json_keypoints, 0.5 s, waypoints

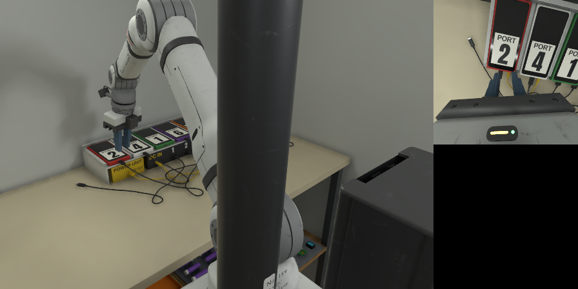R 722 -88 120, 16 6 -98, 34 -94 0, 24. Base. Camera -245 320 600, 70 -57 -43, -63 -78 0
{"arm": {"points": [702.3, -94.8, 238.3, 714.6, -67.4, 120.0, 729.3, -108.8, 120.1]}, "base": [0.0, 0.0, 0.000]}

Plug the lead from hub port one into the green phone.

{"arm": {"points": [731.4, 9.6, 213.5, 737.5, 39.7, 95.5, 760.2, 2.1, 95.2]}}
